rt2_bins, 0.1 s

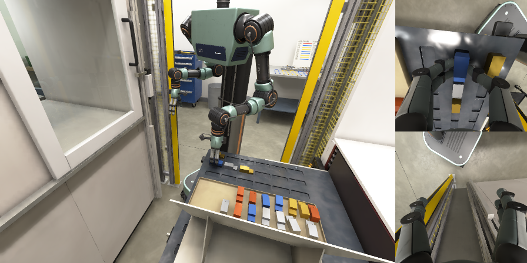R 206 -222 115, 0 0 -100, 85 52 0, 126, tips 0 -75 146, 12 74 147, -12 74 147. L 310 278 46, 0 0 -100, -81 -59 0, 20, tips 0 18 145, 12 -18 146, -12 -20 146. Base. Camera 833 766 620, -55 -66 -51, -78 63 2

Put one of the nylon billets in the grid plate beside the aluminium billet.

0 128 128 128 128 128 128 0 128 128 128 128 128 128 128 128 128 129 127 126 128 128 130 244 128 128 128 128 128 128 128 128 128 128 128 128
